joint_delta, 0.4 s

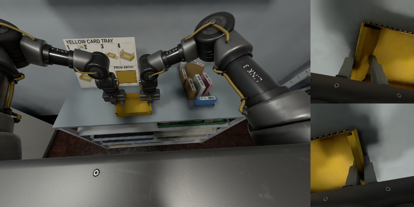R joints 97 -5 -119 92 -60 6 6, 467 8 17, 0 0 -100, 2 -100 0, 9. L joints 100 25 -122 113 -61 -2 -4, 461 197 32, 0 0 -100, 2 -100 0, 31. Torso joints 739. Base. Head -3 58. Camera 116 -4 580, 53 -3 -85, -5 -100 0

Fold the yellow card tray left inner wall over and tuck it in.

R491499495492505498495492 L496497498494502497497499 B500500500
